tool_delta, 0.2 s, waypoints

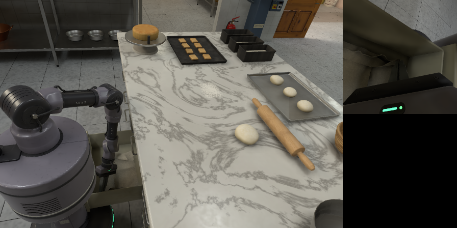R -282 1161 656, -15 83 -53, -62 -50 -61, 2. Camera 1533, 6 65 76, 100 -9 0

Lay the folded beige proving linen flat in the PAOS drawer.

R504498530498502528499
